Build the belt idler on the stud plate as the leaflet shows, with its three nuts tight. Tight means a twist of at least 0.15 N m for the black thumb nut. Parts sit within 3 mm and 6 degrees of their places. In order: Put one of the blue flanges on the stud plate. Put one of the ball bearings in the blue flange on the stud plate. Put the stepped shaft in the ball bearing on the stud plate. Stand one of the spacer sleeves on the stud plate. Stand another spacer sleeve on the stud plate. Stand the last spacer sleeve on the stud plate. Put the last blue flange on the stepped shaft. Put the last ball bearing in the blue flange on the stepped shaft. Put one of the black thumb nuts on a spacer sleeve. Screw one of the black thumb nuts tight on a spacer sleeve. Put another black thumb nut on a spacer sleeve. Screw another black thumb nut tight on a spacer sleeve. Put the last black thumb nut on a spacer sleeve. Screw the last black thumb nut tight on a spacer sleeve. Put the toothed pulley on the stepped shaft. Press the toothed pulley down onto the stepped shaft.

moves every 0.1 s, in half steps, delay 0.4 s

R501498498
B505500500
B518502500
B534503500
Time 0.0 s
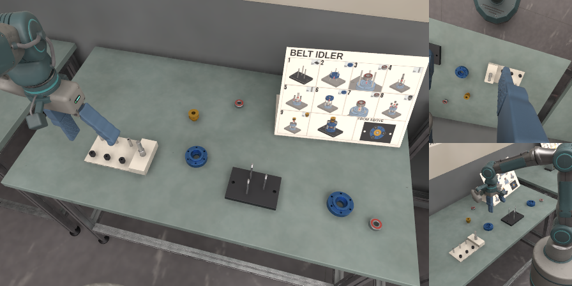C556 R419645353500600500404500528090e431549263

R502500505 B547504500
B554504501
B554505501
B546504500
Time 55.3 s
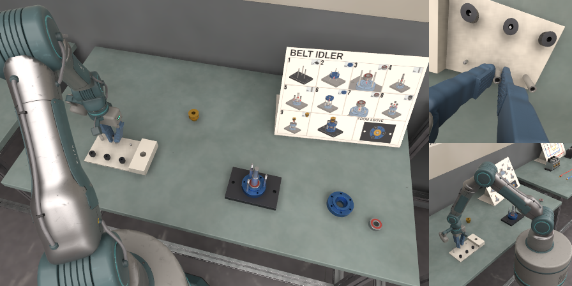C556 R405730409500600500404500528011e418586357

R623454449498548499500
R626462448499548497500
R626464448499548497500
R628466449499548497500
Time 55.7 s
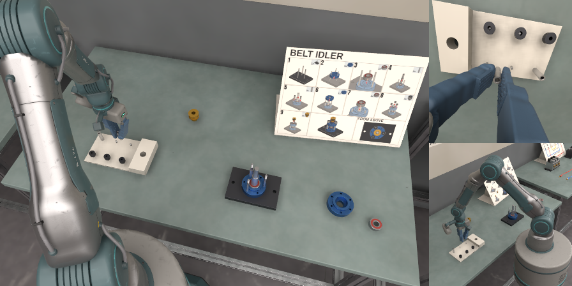C556 R415718405499600500410499544010e424578351

R629468447499548497500
R629470447499548497500
R629470447499548497500
R628470449498548499500
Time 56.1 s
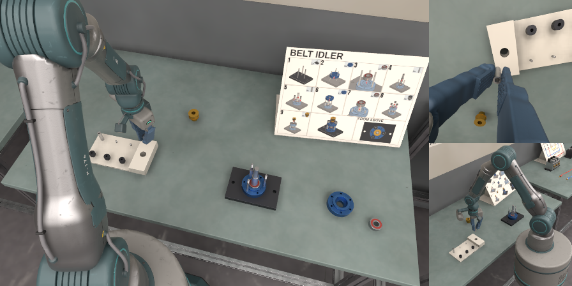C556 R440711396499600500429499571010e438569342

R628470449499548497500
R628470449499548497500
R626468448499548497500
R628470449499548497500
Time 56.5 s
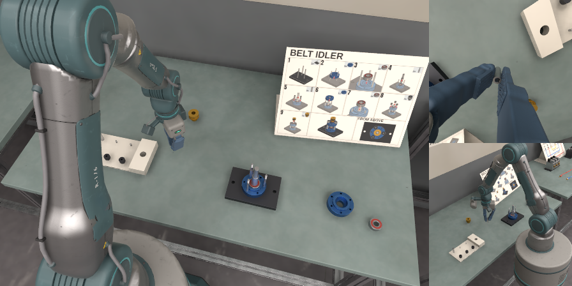C556 R466705386499600500457499590010e451563333

R628472449499548497500
R629476450499548497500
R628484449499548497500
R620498452496538498500
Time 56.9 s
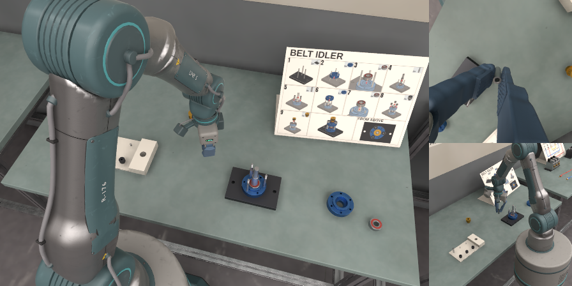C556 R492699376499600501489499599010e462561324

R603516459496520498500
R572528471499506497500
R539534484
R514526494
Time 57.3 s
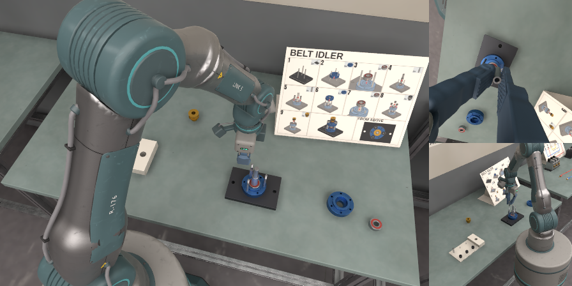C556 R518695366499600501523499597010e472561318

R501514498
R498502499
hold
hold
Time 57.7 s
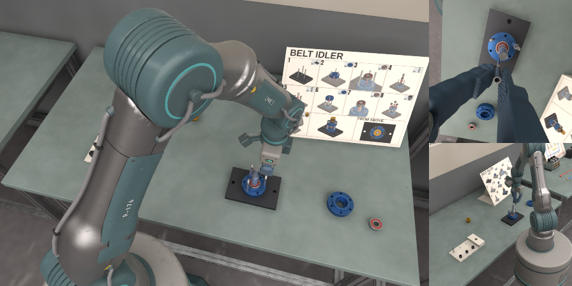C556 R531701361499600500528500596010e482566318

hold
hold
R494498499
hold
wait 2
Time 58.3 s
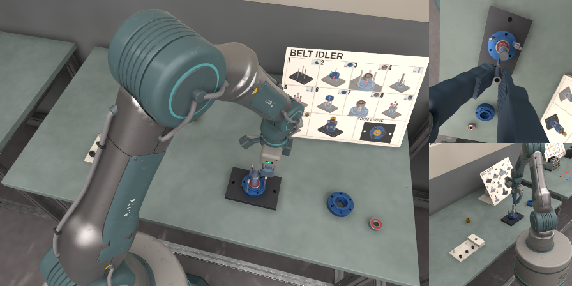C556 R531702361500600500527500596010e483567319

R498498499
R500502500
R501506498502500501500
R501508498
R501508498
R500508500
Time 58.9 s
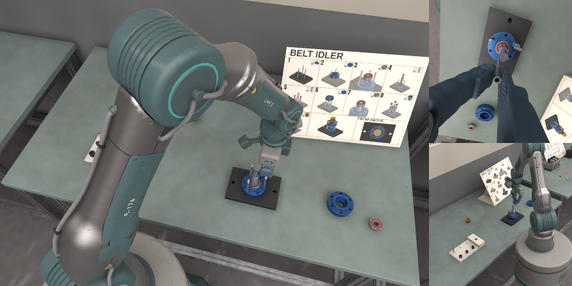C556 R531702361500600500527500596010e483567319

R498508499
R498508499
R496508498
hold
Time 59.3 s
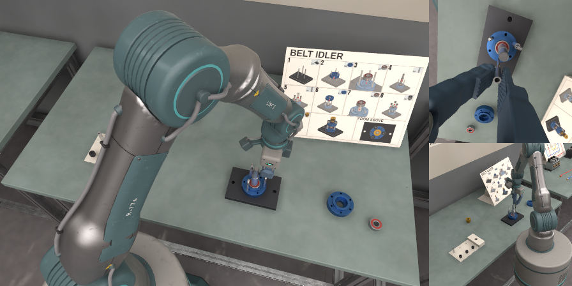C556 R531704361499600501527499596010e484568319

R496500498
hold
hold
R498520499
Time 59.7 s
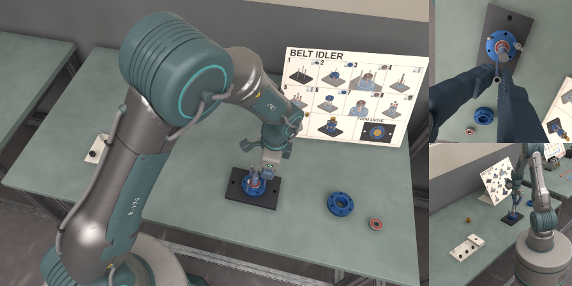C556 R532706361500600501527499596010e485569320

R498544499
R498564499
R498562499
R496550498
R496534498
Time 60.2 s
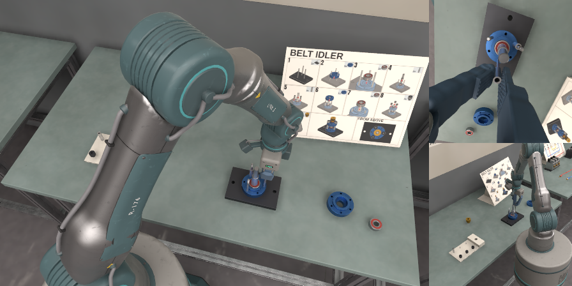C556 R531708361500600501527499596010e486570321

R496516498
hold
hold
R498496499500500500510
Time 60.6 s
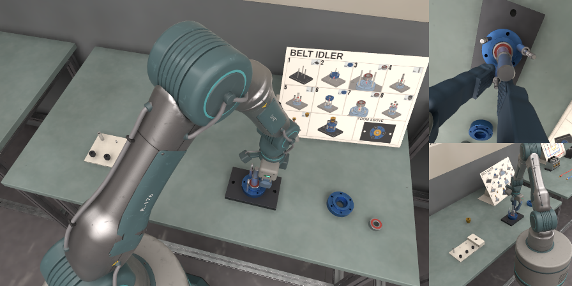C556 R532721361499600501527499596010e492577326

hold
hold
hold
R498498499
R497498501
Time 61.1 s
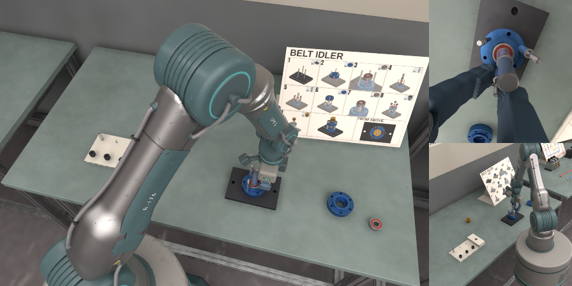C556 R531723361499600501527499596010e493578327

R499492502
R497468501
R498440499
R496418498
R496408500
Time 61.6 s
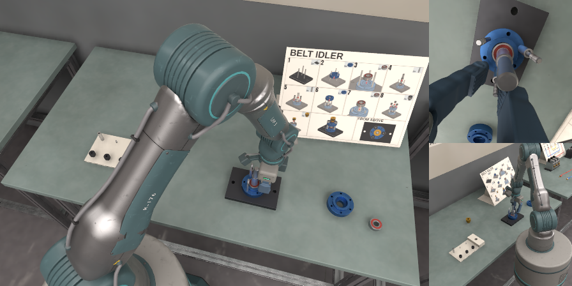C556 R532723361499600501527499596021e493578327

R479412505500494500500
R457424515500488500500
R420452527500480500500
R391478540500472500500
